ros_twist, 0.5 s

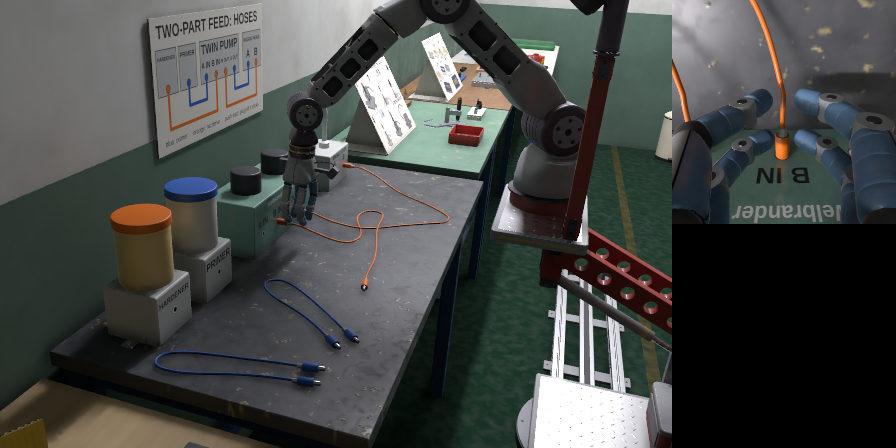R 810 294 74, 4 1 -100, -2 100 1, 16, tips 19 -16 147, 18 16 147, -18 16 146, -18 -16 146. Base. Camera 280 1584 654, 29 -87 -39, -94 -33 4

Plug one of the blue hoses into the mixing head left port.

twist: {linear: {x: -0.039, y: 0.067, z: 0.024}, angular: {x: 0.00, y: 0.03, z: 0.50}}
gripper: {position: 0.016}
thumb: {thumb_x: 0.000, thumb_y: 0.000, thumb_z: 0.000}
index: {index_x: 0.000, index_y: 0.000, index_z: 0.000}
middle: {middle_x: 0.000, middle_y: 0.000, middle_z: 0.000}
ring: {ring_x: 0.000, ring_y: 0.000, ring_z: 0.000}
cmd_vel: {linear: {x: 0.000, y: 0.000}, angular: {z: 0.000}}
